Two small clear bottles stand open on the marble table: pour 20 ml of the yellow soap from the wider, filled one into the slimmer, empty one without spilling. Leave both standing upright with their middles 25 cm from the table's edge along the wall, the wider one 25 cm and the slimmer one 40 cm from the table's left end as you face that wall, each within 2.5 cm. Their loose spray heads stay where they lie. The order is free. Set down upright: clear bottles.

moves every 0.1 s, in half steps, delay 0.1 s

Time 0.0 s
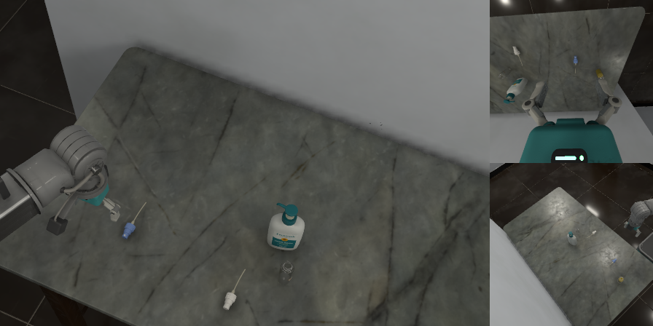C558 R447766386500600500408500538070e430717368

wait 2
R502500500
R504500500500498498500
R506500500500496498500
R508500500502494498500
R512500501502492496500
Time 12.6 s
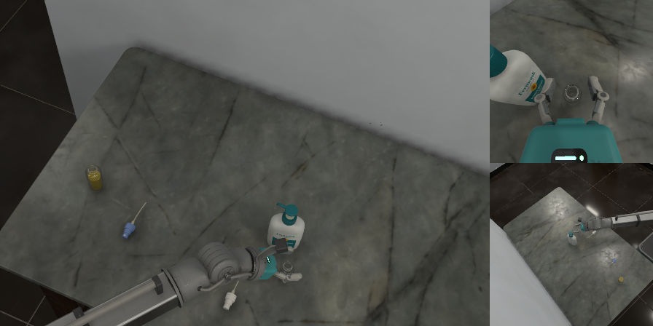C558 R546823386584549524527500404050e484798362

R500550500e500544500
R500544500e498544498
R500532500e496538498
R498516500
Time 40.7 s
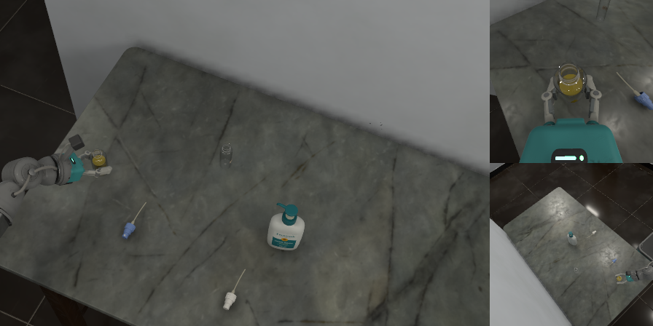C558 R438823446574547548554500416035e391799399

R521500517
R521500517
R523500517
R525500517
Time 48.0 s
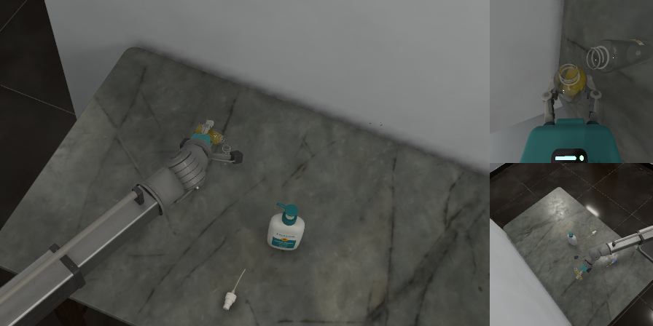C558 R499823470525548584504586450035e469800411

R502496498502500506500
R500496498502500504500
R502498498
hold
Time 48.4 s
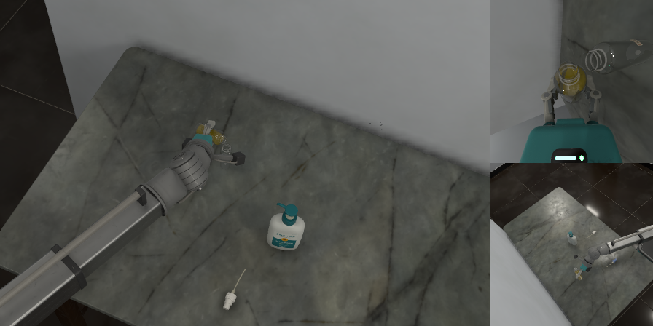C558 R499823469523548585501587451035e471799410

hold
hold
hold
hold
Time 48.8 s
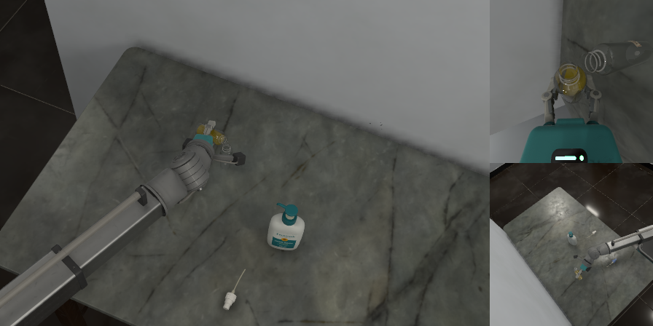C558 R500823469523548585501587451035e471799410

hold
hold
hold
hold
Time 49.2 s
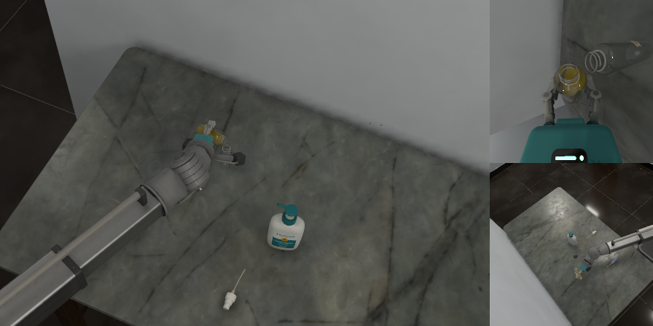C558 R500823469523548585501587451035e471799410

hold
hold
hold
hold
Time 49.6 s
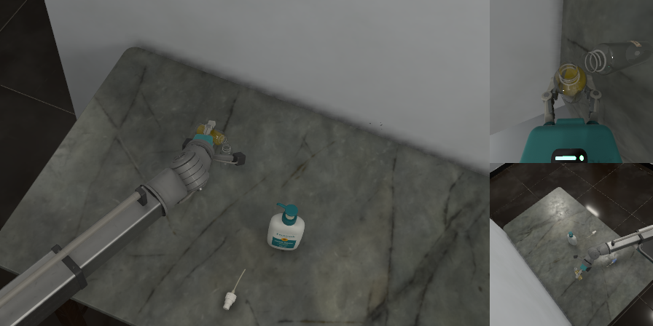C558 R500823469523548585501587451035e471799410

hold
hold
hold
hold
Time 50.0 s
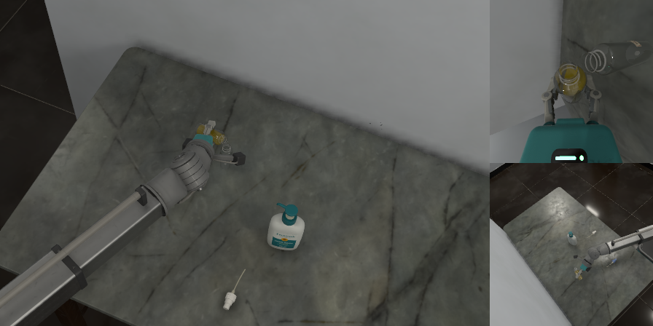C558 R500823469523548585501587451035e471799410

hold
hold
hold
hold
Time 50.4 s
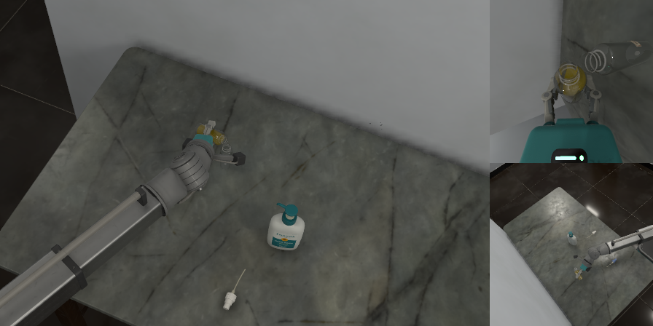C558 R500823469523548585501587451035e471799410

hold
hold
hold
hold
